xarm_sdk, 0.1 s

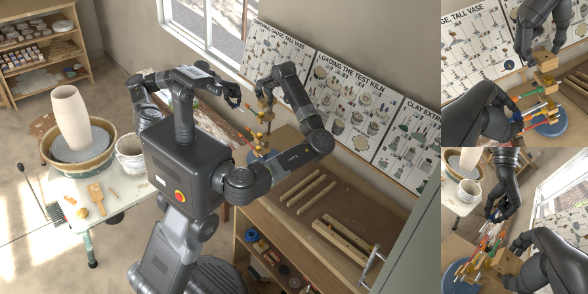R 478 47 374, 13 -3 -99, 25 97 0, 41, tips 15 19 125, 24 75 126, 6 75 125, -10 43 57, -22 41 51. L 429 169 316, 2 -35 -94, -97 22 -10, 5, tips 15 -32 124, 16 -59 126, 6 -45 63, -10 -43 56, -22 -42 51. Base. Camera -620 -736 1315, 54 51 -67, 69 -72 0
right.set_servo_cartesian([478.1, 47.1, 374.1, 179.8, 7.8, 165.4])
right.set_gripper_position(365)
right.move_thumb(14.9, 18.6, 124.6)
right.move_index(24.0, 74.7, 125.7)
right.move_middle(6.1, 74.8, 125.4)
right.move_ring(-9.8, 42.6, 56.7)
right.move_little(-21.8, 41.4, 51.4)
left.set_servo_cartesian([428.9, 168.5, 316.0, -173.7, -19.8, -105.0])
left.set_gripper_position(42)
left.move_thumb(15.0, -32.5, 124.2)
left.move_index(15.5, -59.5, 125.7)
left.move_middle(6.4, -45.0, 62.5)
left.move_ring(-9.8, -42.6, 56.0)
left.move_little(-21.7, -41.7, 50.7)
base.move(0.0, 0.0, 0.0)

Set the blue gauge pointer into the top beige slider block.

right.set_servo_cartesian([480.1, 47.2, 397.0, 179.5, 6.3, 163.4])
right.set_gripper_position(445)
right.move_thumb(15.0, 14.0, 124.5)
right.move_index(24.0, 79.5, 125.6)
right.move_middle(6.0, 79.6, 125.4)
right.move_ring(-9.8, 40.6, 63.7)
right.move_little(-21.8, 40.4, 55.4)
left.set_servo_cartesian([461.8, 170.2, 340.5, -177.0, -16.2, -104.5])
left.set_gripper_position(0)
left.move_thumb(16.1, -45.6, 120.2)
left.move_index(17.5, -44.7, 120.7)
left.move_ring(-10.0, -42.8, 56.0)
left.move_little(-21.4, -41.7, 50.6)
